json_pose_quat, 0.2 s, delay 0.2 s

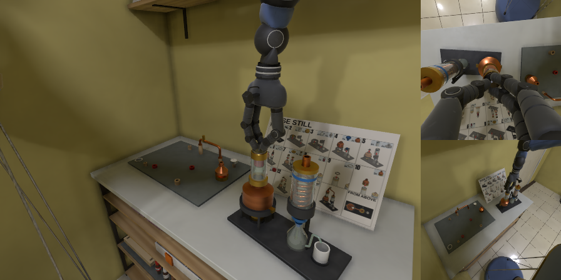R 614 -474 285, 1 7 -100, 17 98 7, 0, tips 0 -12 177, 15 8 179, -15 6 178. Base. Camera 102 -747 535, 68 62 -38, 65 -75 -5
{"arm": {"position": [0.614, -0.474, 0.285], "rotation": [0.002, 0.086, 0.996, 0.033], "gripper": 0.000, "thumb": [0.000, -0.012, 0.177], "index": [0.015, 0.008, 0.179], "middle": [-0.015, 0.006, 0.178]}, "base": [0.000, 0.000, 0.000]}

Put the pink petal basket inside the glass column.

{"arm": {"position": [0.614, -0.474, 0.282], "thumb": [0.000, -0.009, 0.176], "index": [0.015, 0.006, 0.178], "middle": [-0.015, 0.004, 0.178]}}
